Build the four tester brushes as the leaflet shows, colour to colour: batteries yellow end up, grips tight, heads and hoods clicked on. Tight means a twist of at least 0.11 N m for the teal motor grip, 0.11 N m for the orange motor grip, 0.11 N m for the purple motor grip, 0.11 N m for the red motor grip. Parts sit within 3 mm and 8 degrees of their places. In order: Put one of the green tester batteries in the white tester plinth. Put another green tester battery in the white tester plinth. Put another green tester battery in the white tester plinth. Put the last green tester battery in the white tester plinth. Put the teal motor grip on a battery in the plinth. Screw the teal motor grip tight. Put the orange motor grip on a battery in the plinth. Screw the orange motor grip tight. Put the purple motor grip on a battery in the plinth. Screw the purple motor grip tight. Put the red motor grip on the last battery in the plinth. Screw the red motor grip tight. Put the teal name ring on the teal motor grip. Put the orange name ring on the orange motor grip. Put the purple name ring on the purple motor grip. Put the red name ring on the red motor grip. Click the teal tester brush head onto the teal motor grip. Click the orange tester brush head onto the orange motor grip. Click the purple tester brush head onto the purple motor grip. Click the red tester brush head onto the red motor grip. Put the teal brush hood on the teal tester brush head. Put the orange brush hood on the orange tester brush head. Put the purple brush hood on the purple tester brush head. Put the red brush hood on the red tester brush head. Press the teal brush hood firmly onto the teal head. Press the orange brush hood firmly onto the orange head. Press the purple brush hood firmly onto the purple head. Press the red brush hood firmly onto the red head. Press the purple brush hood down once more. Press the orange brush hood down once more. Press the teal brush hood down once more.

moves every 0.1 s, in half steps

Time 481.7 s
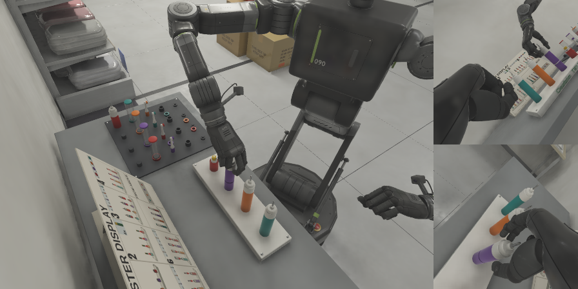C546 R513652374500600500566500424042t515518624i523576626m507575625r490540566l479539559e475590465 L596657340422561489562577484000t535435602i521458564m506460564r490462559l478463555e707603365

R498500501499416498500e515542452
R502498499499428498500
R501498502498452501500
R501498502500478500500
R500500503500494500500
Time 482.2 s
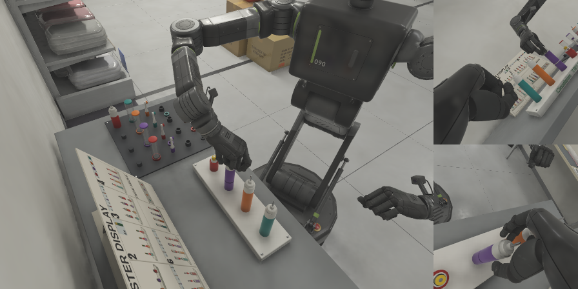C546 R514652374501600500595499468042t515518624i523576626m507575625r490540566l479539559e478596455 L596657340422561489562577485000t535435602i521458564m506460564r490462559l478463555e707603365

hold
Rt500505500i500493499m500495500
hold
Rt500505500i500494500m500495500
Rt500504500i500496500m500495500
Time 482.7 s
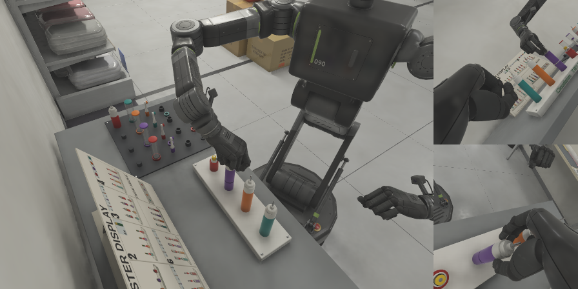C546 R514652374501600500595499468032t515523624i523569625m507570625r490540566l479539559e478597455 L596657340422561489562577485000t535435602i521458564m506460564r490462559l478463555e707603365

Rt500504500i500496500m500495500
Rt500505500i500495500m500495500
Rt499500500i500495500m500495500
Rt500504499i500499499m500499499
R497498503t501510497i499497498m499497498r500500498l500501499
R497498503t501517495i499494498m499494497r500500497l500500497
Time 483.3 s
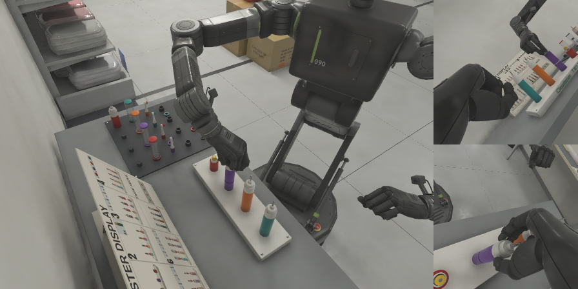C546 R514652374501600500595499468025t515526624i524566625m507566625r490540565l479539559e478597455 L596657340421561489562577485000t535435602i521458564m506460564r490462559l478463555e707603365

R498498501500510500500t501516496i499492498l501500497
R500498503500526500500m500492497r500500497l501500497
R500498503500548500500r500500497
R498498501500568500500l500500498e485476548
R498498501500578500500r500500497l500500498
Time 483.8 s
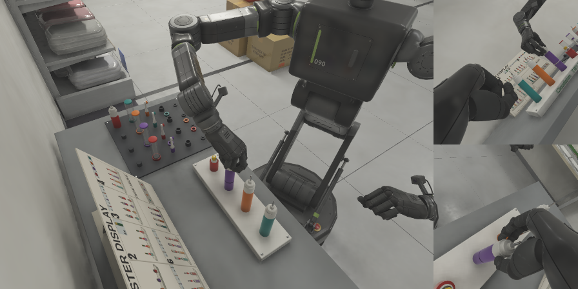C546 R513652374500600500580500440023t515527624i524565625m506565625r491540560l479539555e476594462 L596657340421561489562577485000t535435602i521458564m506460564r490462559l478463555e707603365

R498498501498578501500
R498498501498576501500t502514496r499501497l500501498
R498498501499572498500
R498498501500570497500
R498498501502572499500r500501499l500501499
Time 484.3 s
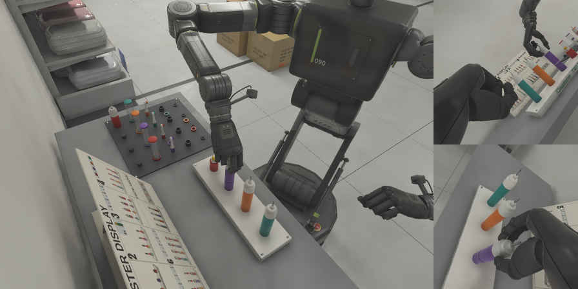C546 R512652374500600500525500403023t515528624i524565625m506565625r490541557l479540552e474588468 L596657340421561489562577485000t535435602i521458564m506460564r490462559l478463555e707603365

R498498501501578502500
R498498501498582501500
R498498501498584501500r500502499l500501499
R498498501500586500500
R498498501500588500500
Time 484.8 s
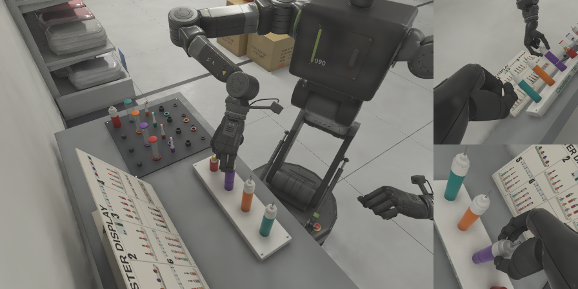C546 R512652375500600500454500411023t515528624i524565625m506565625r490543556l478542551e476591460 L596657340422561489562577484000t535435602i521458564m506460564r490462559l478463555e707603365

R498498501500588500500e525510426
R498498501500586500500e531506424
R497496500500586500500e535510425
R500496500502586499500e539504427
R500498500503576500500e537480434
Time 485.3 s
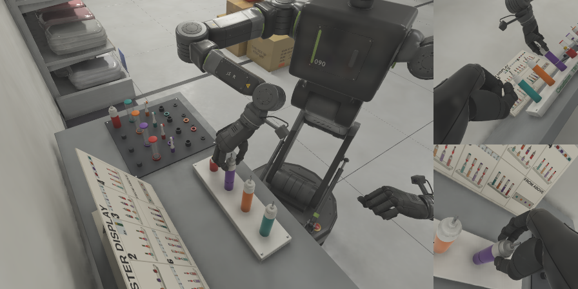C546 R512652376500600499405500469023t514527624i524565625m506564625r490543556l478542550e484594442 L596657340422561489562577484000t535435602i521458564m506460564r490462559l478463555e707603365

R498496501501560502500e531462446
R498496501500540500500t504515496m500494498e522466467
Re511482486
hold
hold
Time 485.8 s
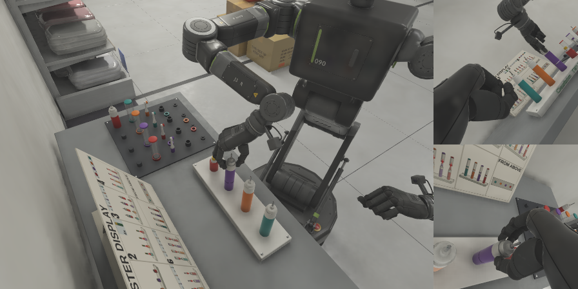C546 R512652376500600500400500500023t515527624i524565625m506564625r490543556l478542550e489588435 L596657340421561489562577484000t535435602i521458564m506460564r490462559l478463555e707603365

hold
R497496500500500500500t501508498i499496499m500497499
Rt499500500i500499500m500500501
Rt500499500i500501500m500501500
Rt500499500i500502500m500502500
Rt501499500i500503500m500502500
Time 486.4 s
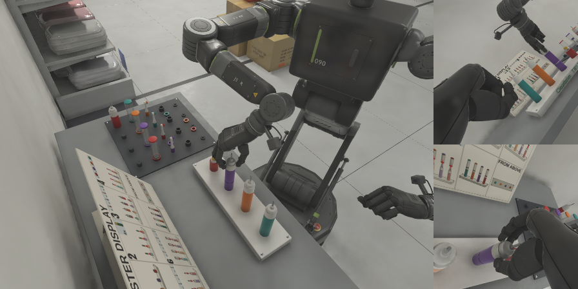C546 R512652376499600500400499499027t514524624i524566625m506566625r490543556l478542550e489588435 L596657340422561489562577485000t535435602i521458564m506460564r490462559l478463555e707603365

R500500503t501498500i500503500m500503500
R500500503t501493500i500508500m500508500r500498504l500499503
Rt500494500
Rt500497500m500505500r500498507l501498506
Ri500502500m500502500l500499503
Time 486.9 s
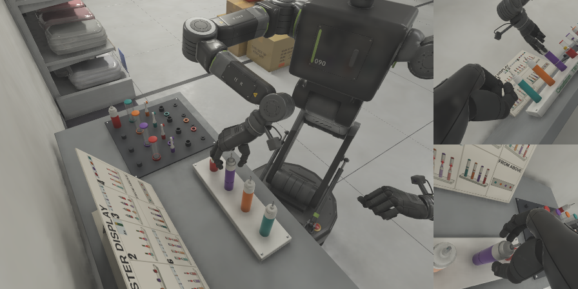C546 R512652376500600500400500499041t515518624i524574625m506574625r490541562l479540555e489588435 L596657340422561489562577485000t535435602i521458564m506460564r490462559l478463555e707603365

R500500503500494500500r500500504
R500500503500484500500r500500502l500500502
R500500503500470500500r500500502
R498498501500456500500
R497498503500438500500l501499502
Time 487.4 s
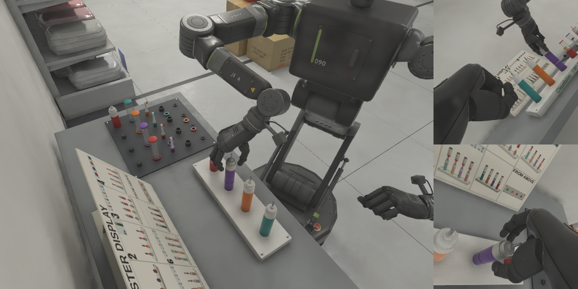C546 R511652375500600500403500474042t515518624i524575625m506575625r490541565l478540558e486587438 L596657340421561489562577485000t535435602i521458564m506460564r490462559l478463555e707603365

R498498504500416500500e464480563
R500498503499400498500e460478581
R500498503499394498500e462484590
R500496503499394498500e470488586
R500500503500396500500e477490573
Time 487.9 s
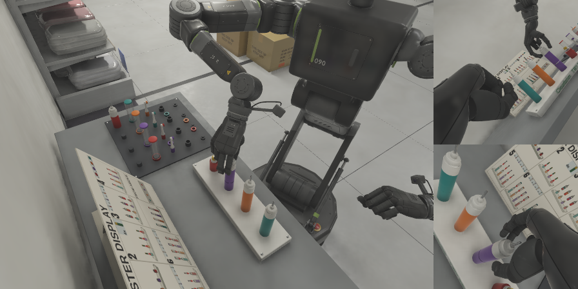C546 R512652375500600501461500408042t515518624i524575625m506575625r490541566l479539559e477583458 L596657340421561489562577484000t535435602i521458564m506460564r490462559l478463555e707603365

R500498500499406498500e488478551
R498498501499420498500e495470532
R497496500499432498500
R498500501499438498500
R497498500499440498500
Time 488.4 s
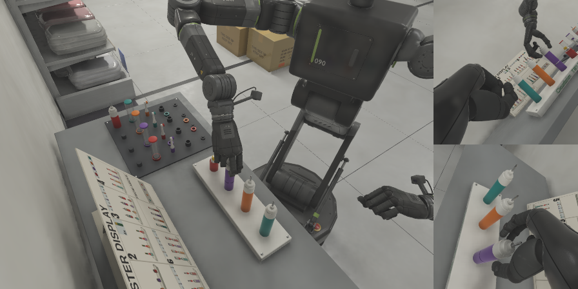C546 R513652374500600500527500404042t515518624i524575625m506575625r490541566l479539559e476577465 L596657340421561489562577485000t535435602i521458564m506460564r490462559l478463555e707603365

R497498500500440500500e495536504
R498498501500438500500e494566502
R500498503499430498500e498584494
R500498503499416498500e506582472
R501498502499412498500
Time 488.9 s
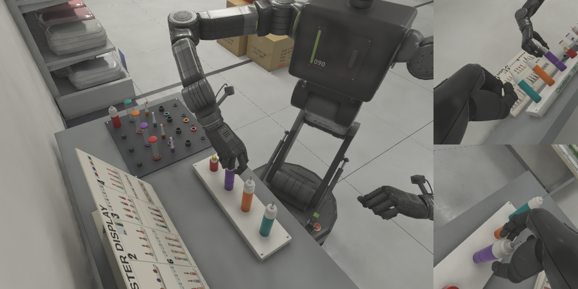C546 R513652374500600500580500440042t515518624i524575625m506575625r490541566l479539559e475593463 L596657340422561489562577484000t535435602i521458564m506460564r490462559l478463555e707603365

R501500502500426500500
R501498502500448500500
R501498502500472500500
hold
hold
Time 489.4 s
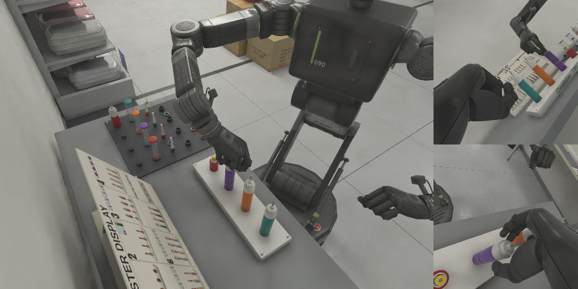C546 R514652374501600500595499468042t515518624i524575625m506575625r490541566l479539559e478597455 L596657340422561489562577485000t535435602i521458564m506460564r490462559l478463555e707603365

Rt500505500i500496500m500495500
hold
Rt500505500i500495500m500495500
Rt500504500i500496500m500495500
Rt500504500i500496500m500495500
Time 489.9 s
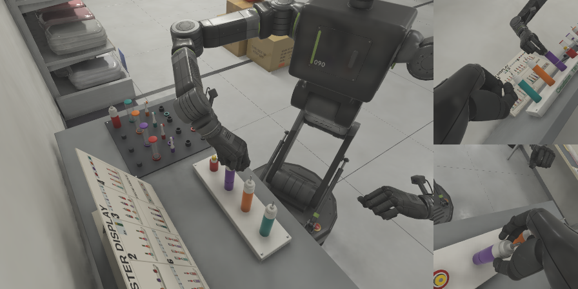C546 R514652374501600500595499468029t515524625i524569625m506567625r490541566l479539559e478597455 L596657340422561489562577485000t535435602i521458564m506460564r490462559l478463555e707603365

Rt500504500i500496500m500495500
Rt500499500i500496500m500495500
Rt500499500i500496500m500500499
R498500501500508500500i500495500m500500499
R497500503500524500500t500506499i499499500m500496499
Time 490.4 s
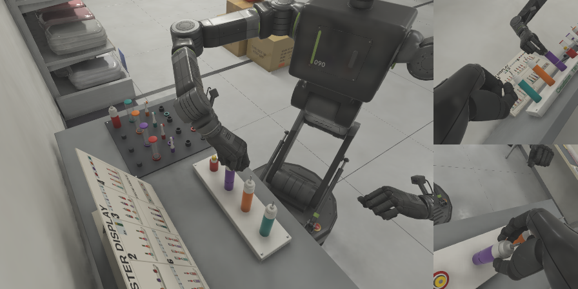C546 R514652374501600500593500464026t515524625i524564626m506566625r490541566l479539559e478597455 L596657340421561489562577485000t535435602i521458564m506460564r490462559l478463555e707603365

R497500503498542501500t501512498i499497499m500494499r500500498l500501498
R497500503498564501500t501515497i499495498m499492498r500500497e485480548
R497500503500578500500t501512497l501500497e486470550
R498500501500580500500t501513497i499493498r500500497l501500498e489468543
R498500501500576500500t501514496i498492497m500491496r500500497l500500498e493470529
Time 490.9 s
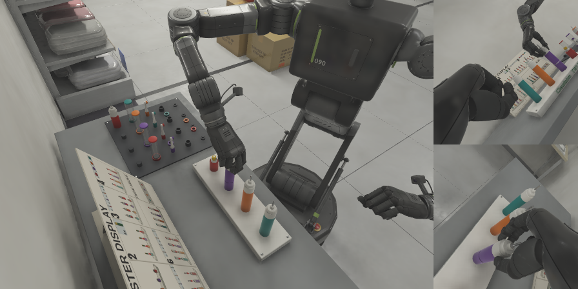C546 R513652374500600500556500417023t515527624i524565625m506564626r490540562l479539556e475592466 L596657340421561489562577485000t535435602i521458564m506460564r490462559l478463555e707603365

R498500501499574498500t501515496r500500497l500500498e495476519
R497500503500572500500i499492498r500500497l500500498e497490513
R498500504500574500500m500492497l500501498
R500500503500576500500r500501497l500501498
R498498501500580500500
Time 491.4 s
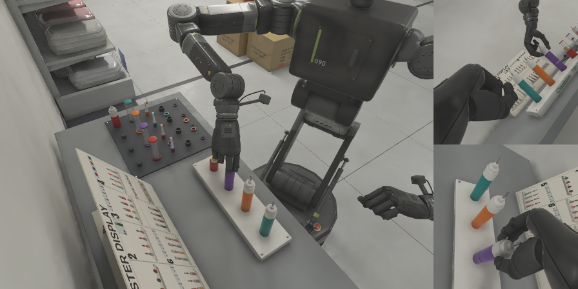C546 R512652374500600500493500400022t514527624i524564625m506564625r490541558l479540553e474590468 L596657340422561489562577485000t535435602i521458564m506460564r490462559l478463555e707603365

R498498501500584500500
R498498501500588500500t502514496m500491497r499501499l500501499e514512445
R498498501500588500500e520508432
R498498501500588500500e526510424
R500498503501586502500e531514424
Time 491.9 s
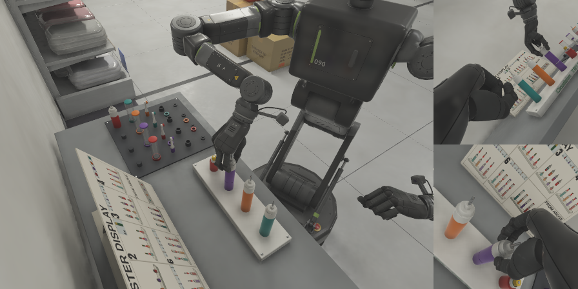C546 R511652375500600499425500434022t515527624i524564625m507564625r490542556l478541551e478594454 L596657340422561489562577485000t535435602i521458564m506460564r490462559l478463555e707603365

R500498503501588502500e536514424
R500498503502588499500e539506424
R501498502502578499500e537484434
R500498500501562502500e531466446
R500496500501540502500e524464463
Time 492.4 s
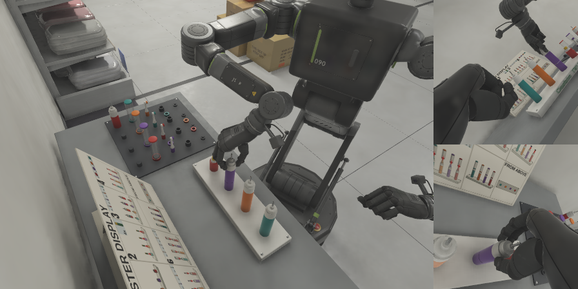C546 R512652376499600500400499495022t514526624i524564625m507564625r490542556l478541551e487592437 L596657340422561489562577484000t535435602i521458564m506460564r490462559l478463555e707603365

R500496500500520500500e512480483
Rt503516496i498494498r500501499
Rt504514497m499492497
Rt504516496m499491496
Rt502509498i500496499m500495498
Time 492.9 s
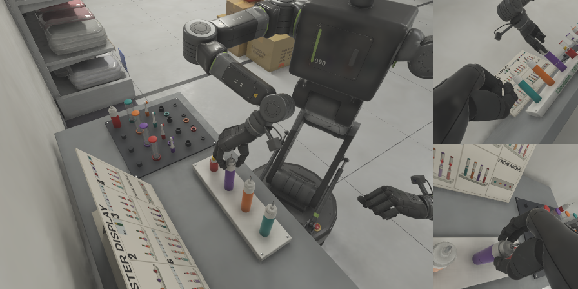C546 R512652376499600500400499500023t515526624i523564625m506564625r490543556l478541551e489590435 L596657340422561489562577484000t535435602i521458564m506460564r490462559l478463555e707603365

Rt499501500i500499500m501500500
Rt499499500i500501500m501501500
Rt499499500i500501500m500502500
Rt500498500i500502500m500502500
R500498503t500498500i500503500m500502500
Rt501493500i500508500m500509500r500499502l500499502
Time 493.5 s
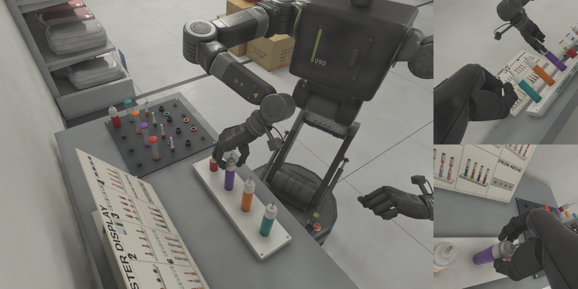C546 R512652376499600500400499500030t514523625i524568625m507568626r490543556l478541551e489590435 L596657340422561489562577485000t535435602i521458564m506460564r490462559l478463555e707603365

Rt501495500i500508500r500498506l500499503
Rr500500505
Rr500499503l501499505
Rr500500502
Rr500500502l501499504
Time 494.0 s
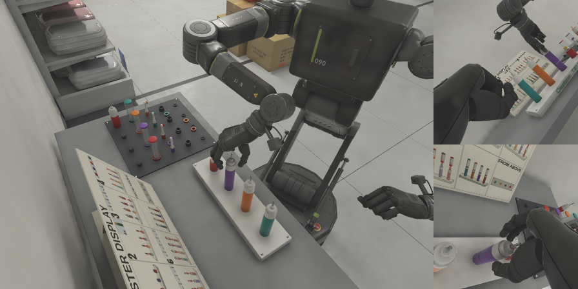C546 R512652376499600500400499500042t515518625i524575625m506576626r490541562l479540558e489590435 L596657340422561489562577485000t535435602i521458564m506460564r490462559l478463555e707603365

R498500501500494500500r500500502l500500502
R498500501500484500500r500500502e495478507
R500500503500470500500r500500502l500500501e490466513
R500498503500458500500r500500502e483472524
R500498503500440500500r500499501e474484541
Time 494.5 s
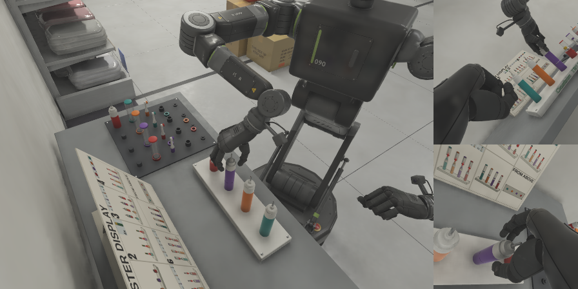C546 R512652375499600500403499475042t515518625i524575625m506576626r490541566l479539560e487585437 L596657340421561489562577485000t535435602i521458564m506460564r490462559l478463555e707603365

R498498501499418498500r500499501e462494564
R497498503499402498500
R498500504500394500500
R498496501500392500500e468488588
R500498503499396498500e476486579
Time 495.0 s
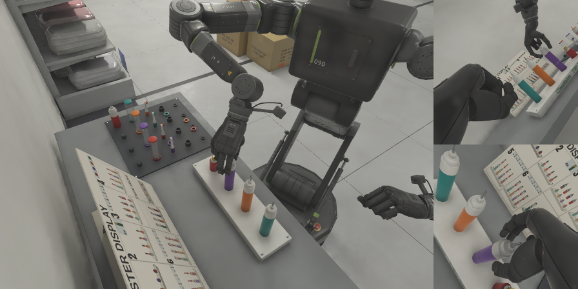C546 R512652375499600501459501409042t515518625i524575625m506576626r490540566l479539560e477583457 L596657340421561489562577484000t535435602i521458564m506460564r490462559l478463555e707603365

R500498503499404498500e486484558
R497500503499416498500e492486538
R497496500499430498500e496482521
R497498500499436498500
R497496500499438498500
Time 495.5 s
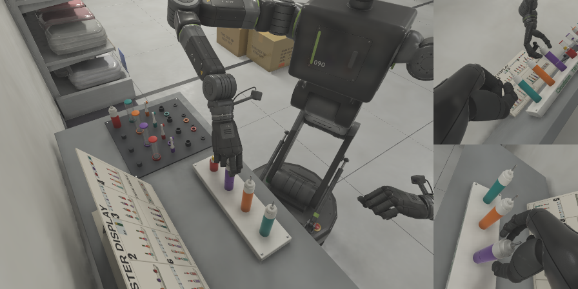C546 R512652374500600500527500404042t515518625i524575625m506576626r490540566l479539560e475579466 L596657340422561489562577484000t535435602i521458564m506460564r490462559l478463555e707603365

R497498500499438498500e497534500
R500498500499436498500e496564498
R500500500500428500500e501586489
R498502501500414500500e509582467
R498500501499412498500
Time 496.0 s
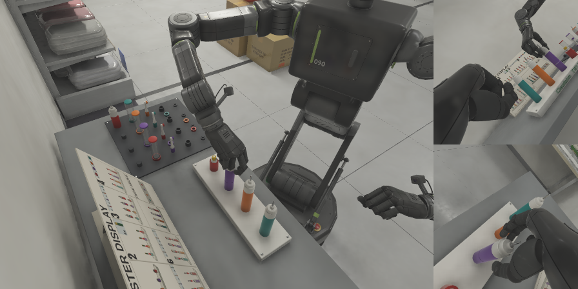C546 R513652374500600500581500441042t515518625i524575625m506576626r490540566l479539560e476594463 L596657340422561489562577485000t535435602i521458564m506460564r490462559l478463555e707603365

R501500502499426498500
R501496502498450501500
R500498503500476500500
hold
hold
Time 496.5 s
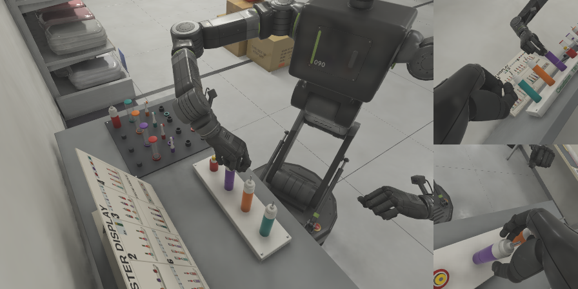C546 R514652374501600500595499468042t515518625i524575625m506576626r490540566l479539560e478598455 L596657340422561489562577484000t535435602i521458564m506460564r490462559l478463555e707603365

Rt500506500i500495500m500494500
hold
Rt500505500i500495500m500494500
Rt500505500i500495500m500494500
Rt500505500i500495500m500494500
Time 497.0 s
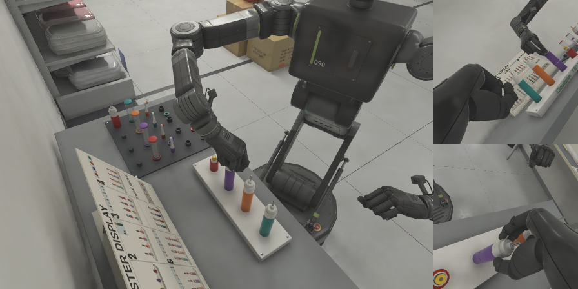C546 R514652374501600500595499468027t515526625i524568626m506567626r490540566l479539560e478598455 L596657340422561489562577485000t535435602i521458564m506460564r490462559l478463555e707603365

Rt500505500i500495500m500494500
Rt500501500i500499500m500498499
Rt501507498i499497499m500496498r500500499l500500499
Rt501513496i499494498m500493497r500500497l500500497
Rt502517495i499492498m499491497l501500497
R500498503498508501500r500500497
R500498503498524501500i499492498r500500497l501501498
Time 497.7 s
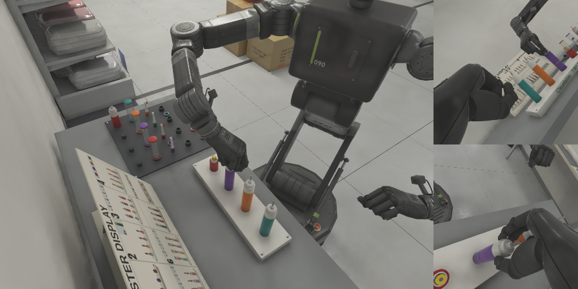C546 R514652374501600500594499466023t515528624i524566625m506565626r490540563l479539557e478598456 L596657340422561489562577485000t535435602i521458564m506460564r490462559l478463555e707603365

R500498503500544500500l500500498
R500498503500566500500r500500497l500500498e485478545
R500498503500578500500m500492497l500500498
R500498503500580500500r500501497l500501498
R500498503500576500500
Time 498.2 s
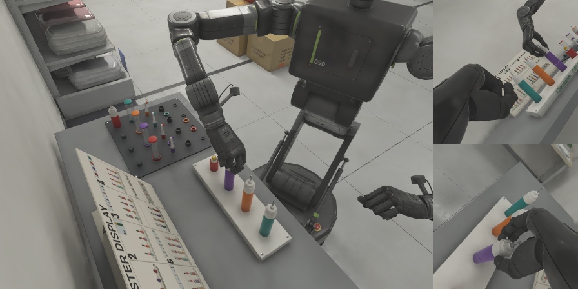C546 R513652374500600500561500420022t515528624i524566625m506565626r490540559l479540553e475593466 L596657340421561489562577485000t535435602i521458564m506460564r490462559l478463555e707603365

R500498503500574500500r500501498l500501498
R500498503500572500500
R501498502500574500500
R498498501500580500500r500501499l500501499
R498498501500584500500
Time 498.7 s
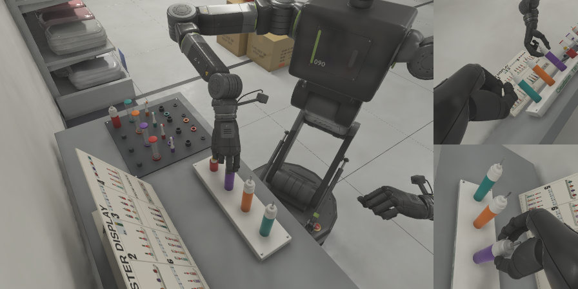C546 R512652374501600500498500400022t515528624i524565625m506565626r490541557l478541551e474590467 L596657340422561489562577485000t535435602i521458564m506460564r490462559l478463555e707603365

R498498501498586501500
R500498500500586503500r499502499
R500498500501588502500
R499498498502588499500
R499498498500588500500e532514422
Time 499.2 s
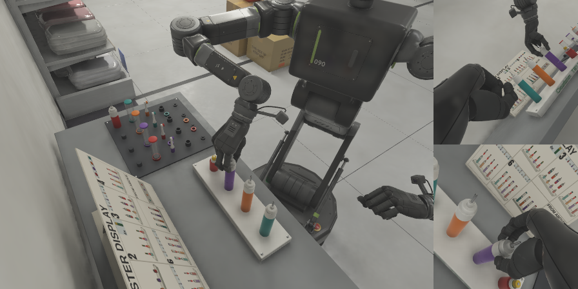C546 R512652375501600499428500430022t514528624i524565625m506564626r490543556l478542551e479596453 L596657340422561489562577484000t535435602i521458564m506460564r490462559l478463555e707603365

R498498501501588502500e538512423
R498498501503586500500e539500424
R498498501503576500500e537480434
R498498501503560500500e530464448
R498498501501538502500e521470465
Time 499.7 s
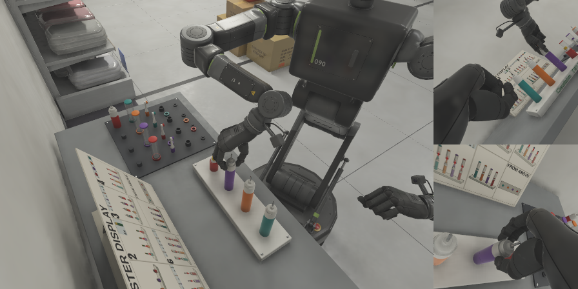C546 R512653376500600499400500492022t514527624i524565625m506564626r490543556l478542551e487593437 L596657340421561489562577484000t535435602i521458564m506460564r490462559l478463555e707603365

Re510486484
hold
hold
hold
Rt501508498i499497499m500497499
Rt500499500i500501500m500501500
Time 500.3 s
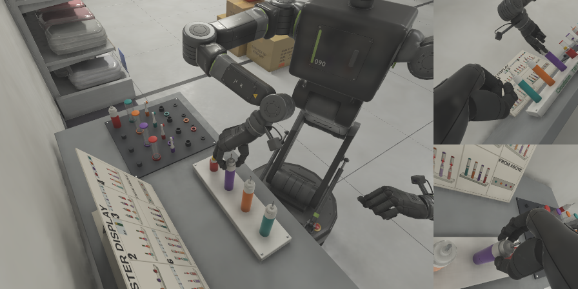C546 R512652376499600500400499499024t514526624i524565625m506565626r490543556l478542551e488591435 L596657340421561489562577485000t535435602i521458564m506460564r490462559l478463555e707603365

hold
Rt500499500i500502500m500502500
Rt500499500i500502500m500502500
Rt500497500i500504500m500503500
Rt501492500i500508500m500509500r500499502l500499501
Rt501493500r500498506l501498505
Rt501497500r500499504l500498504
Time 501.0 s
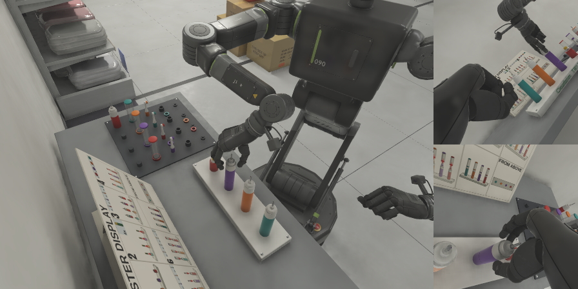C546 R512652376499600500400499499041t514518624i524574625m506574626r490542558l478541553e488591435 L596657340422561489562577485000t535435602i521458564m506460564r490462559l478463555e707603365

Rr500497504l501499506
Rr500498504
Rl501499504
R500498503500494500500e498490501
R498498501500482500500r500500502l500500501e495474507
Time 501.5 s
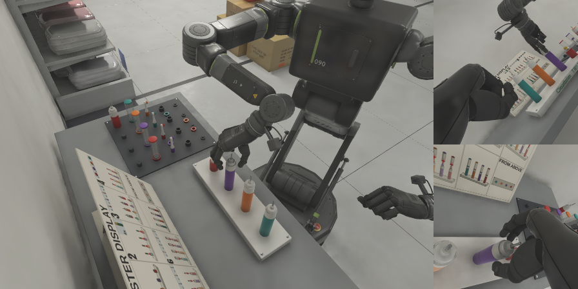C546 R512653376499600500400499498042t515518624i524575625m506576626r490539564l479539559e488591435 L596657340422561489562577485000t535435602i521458564m506460564r490462559l478463555e707603365

R498498501500468500500e490468516
R500498503500456500500r500501501e483476527
R498500504500436500500
R498498501499412498500
R498498501499396498500
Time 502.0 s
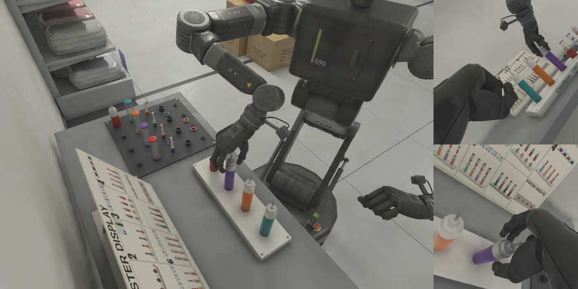C546 R512653375500600500413500450042t515518624i524575625m506576626r490540566l479539560e483585445 L596657340421561489562577485000t535435602i521458564m506460564r490462559l478463555e707603365

R498498501500390500500
R500498503500394500500
R500496503499398498500e478488575
R498496504499406498500e487482554
R496496501499420498500e494480533
